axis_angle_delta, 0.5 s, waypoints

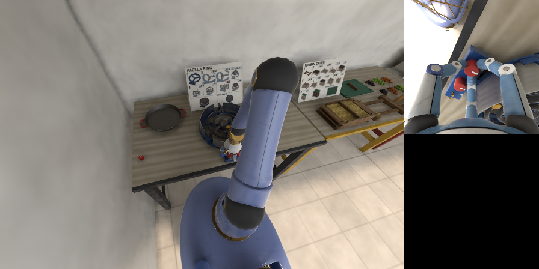R 364 -124 53, 0 0 -100, 100 -1 0, 25, tips 0 -19 146, 17 10 146, -19 11 146. Base. Camera 11 133 809, 57 -15 -81, -25 -97 0

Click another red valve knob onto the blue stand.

position: 0.0 0.0 -0.1; gripper: 3.5; thumb: 0.0 -0.6 0.0; index: 0.4 0.3 0.0; middle: -0.5 0.3 0.0
